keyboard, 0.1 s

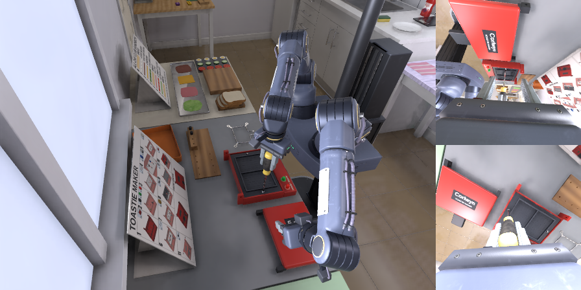R 163 674 620, -1 100 -2, -73 0 69, 29. L 197 685 403, -15 71 69, -98 0 -21, 56. Base. Camera 1691, -1 69 73, 100 1 0

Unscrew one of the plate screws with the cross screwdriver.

R> r1 q6 x29
